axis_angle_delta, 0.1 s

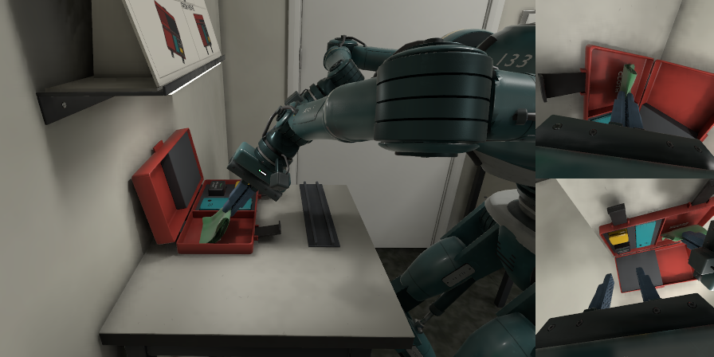R 491 -130 146, 76 0 -65, 0 100 -1, 40. L 566 35 61, 60 0 -80, 80 -1 60, 2. Base. Camera 479 592 378, 2 -91 -42, -100 -2 -1

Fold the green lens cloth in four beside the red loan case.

left position: -0.7 0.0 -0.9; rotation: 0.31 -0.95 0.00 0.7; gripper: 0.3
base: 0.0 0.0 0.0
